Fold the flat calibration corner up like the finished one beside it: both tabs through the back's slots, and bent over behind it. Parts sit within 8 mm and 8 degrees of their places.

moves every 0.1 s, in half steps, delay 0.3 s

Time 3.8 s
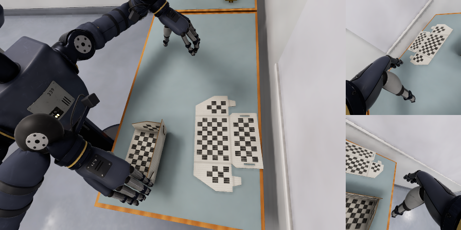C561 R457620277500600500588500453096t515488623i521606624m504606625r487607622l472604602e388604231 L489631393500600500412500547096t515512623i521394624m504394625r487393622l472396602e443633462

hold
Rm500498500
Ri498500500m500481499r500489501l500498501
Ri496500500m500456485r500458494l502476507
Ri495500500m502445462r502437467l506446496
Rm502459456r503449447l507439468
Ri498500500m502483469r502477457l505462455
Rl501489465
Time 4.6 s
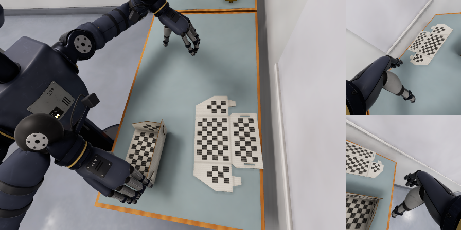C561 R457620277500600500588500453080t515488623i517606624m504561609r488562613l474577609e388604231 L489631393500600500412500547096t515512623i521394624m504394625r487393622l472396602e443633462

Rm500499494r500500496l500500486
Rm500500496r500500498l501500497
Rr500500498l501500498 Lm500502500
Rr500500498 Li498500500m500519499r500511501l500502501
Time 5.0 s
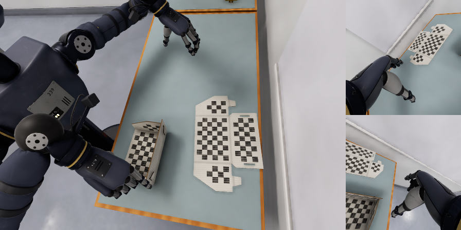C561 R457620277500600500588500453072t515488623i515605624m506544578r490539570l478538563e388604231 L489631393500600500412500547096t515512623i521394624m504394625r487393622l472396602e443633462

Rr500500498l500500498 Li496500500m500544485r500542494l502524507
Rr500500498 Li495500500m502555462r502563467l506554496
Rl500500499 Lm502541456r503551448l507561468
Rr500501499l500501499 Li498500500m502517469r502523457l505538455
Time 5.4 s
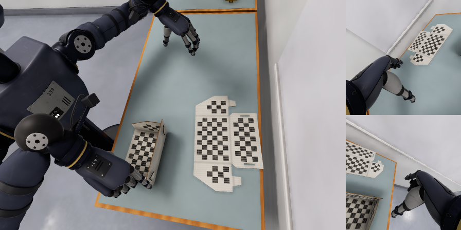C561 R457620277500600500588500453072t515488623i515605624m506544575r490539568l479538561e388604231 L489631393500600500412500547086t515512623i518395624m504428617r487423620l473411608e443633462

Rr500501499 Ll501510466
Lm500501494l500499484
Lm500500496r500500498
Lm500500497r500499496l501500496 B502500506
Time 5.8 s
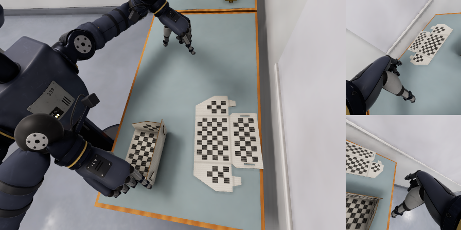C561 R457620277500600500588500453072t515488623i515605624m506544575r490540567l479539560e388604231 L489631393500600500412500547072t515512623i516395624m506456579r490460571l479462566e443633462

Lr500500498 B505500521
L500500502r500500498 B509500538
R504500504 Lr500500498 B511500547
B510500542
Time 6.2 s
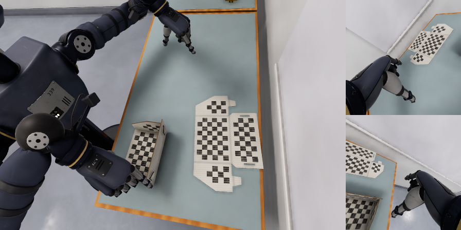C561 R459620279500600500589500455072t515488623i515605624m506544575r490540566l479539560e392604232 L488631396500600500411500545072t515512623i515394624m506456575r490460568l479461560e441633464

B507500526
hold
R494500494 L496496494
L498498496
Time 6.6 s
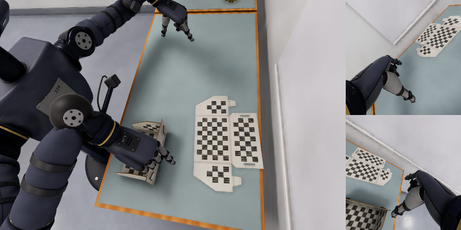C561 R472620291500600500594500466072t515488623i515605624m506544575r490540566l479539560e410604236 L487631411500600500406500535072t515512623i515394624m506456575r490460566l479461559e431633471

hold
hold
hold
hold
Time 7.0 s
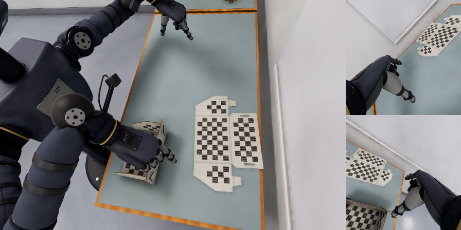C561 R472620290500600500594500465072t515488623i515605624m506544575r490540566l479539560e409604236 L487631410500600500406500535072t515512623i515394624m506456575r490460566l479461559e431633472

hold
R510514494502498500500t500508501i500492501e492502492 L509508478500502500500t500492502i500508502
R525532489506496500500t500512501i500489501e487504487 L522520459500504500500t500488501i500511501e512474497
R539550482510494502500t500512501i500487501e489520483 L531530441500504500500t500489501i500512501e549514468
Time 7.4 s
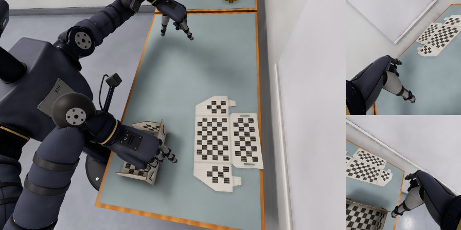C561 R472620290500600500594500465072t515488623i515605624m506544575r490540566l479539560e409604236 L487631410500600500406500535072t515512623i515394624m506456575r490460566l479461559e432633471

R547562476512492503500t500510497i499487491 L537534424500506500500t500491499i500504500
R551572474512492501500t500511491i500486485 L542538412500508500500t500496500i500505499
R551572474512492501500t501514483i501488484 L544540410500508500500t500497500i500502500
R547570476512492501500i500497493 L542540412500508500500t500492501i500509501m500500499
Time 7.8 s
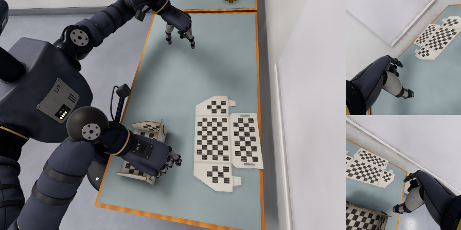C561 R479630287498600506595503470050t515502624i515589624m506544575r490540566l479539560e407608233 L493637398499600500408499538053t515499624i515407625m506456575r490460566l479461559e441635465

R547568476512492501500t500504492i501498497 L544540414500508498500t499499499i499501499
R549570474512492501500t499501500i500499499m500500499 L544542414500508498500
R551570476514492501500t499506500i501492497m500500497r500500498l500500498 L544542414498506500500
R549570478514492501500t500502499i500499500m500500499r500500499l500500499 L542546416498506500500m500500501
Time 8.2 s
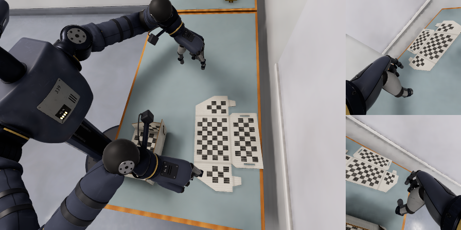C561 R490645282496599515597507476031t516515608i516578609m506544575r490540566l479539560e407618231 L502645378499600501410499544043t515493625i515414626m506456574r490460566l479461559e455644448

R549570478512494501500t500500498i500501500m500500501r500500501l501500500 L537554422500508498500
R549570476512494501500r500500501 L535562425500506498500
R549570476512492501500l500500501 L535568429498506500500t501500500
R551568474512492501500 L533574433498506500500
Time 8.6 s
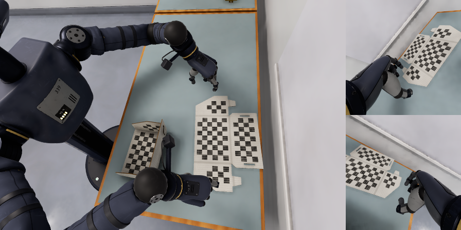C561 R501661277494597524598510483027t516518607i516575608m506544573r490540566l479539559e409627234 L511656360499600501413498549048t514496623i515411624m506456574r490460566l479461559e462649433

R549566476512492501500 L531576439500506498500
R539554482510494500500 L524562453
R526538489506496500500 L515544469498502500500
R514518495 L507524486
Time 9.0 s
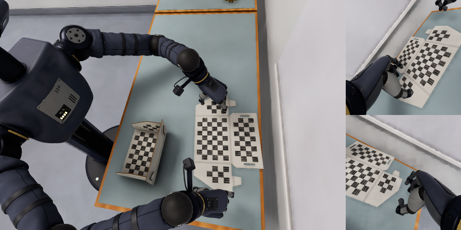C561 R512676272491594533599513490029t516517607i516577608m506544574r490540566l478539560e414635240 L518671345499600501415498553047t515496623i515411624m506456575r490460566l479461559e463655422

R504506498 L502508498
hold
hold
R500514500 L500518500
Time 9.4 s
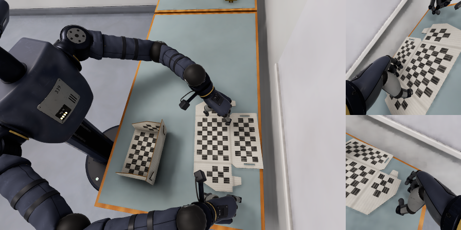C561 R515681270490593535599514492029t516517607i516577608m506544574r490540566l478539560e417637244 L521677340499600501416498554047t515496623i515411624m506456575r490460566l479461559e463658418

R500528502 L498534500
R500532504 L498536500
R500524504 L500528500
R498518504 L498526500
